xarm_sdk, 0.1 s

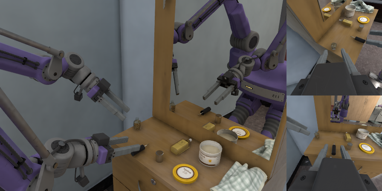R 507 -19 49, 95 0 -32, 0 -100 0, 42. L 595 115 60, 43 -60 -67, -81 -59 0, 46. Camera 89 -519 546, 61 65 -46, 73 -68 1
right.set_servo_cartesian([506.8, -19.2, 49.2, -179.3, -71.2, -0.5])
right.set_gripper_position(444)
left.set_servo_cartesian([595.1, 114.9, 59.8, 179.8, -48.1, -54.0])
left.set_gripper_position(486)

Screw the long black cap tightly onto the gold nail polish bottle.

right.set_servo_cartesian([510.8, -19.1, 38.5, -179.4, -80.0, -0.4])
left.set_servo_cartesian([595.2, 115.0, 59.7, 179.8, -48.1, -54.0])
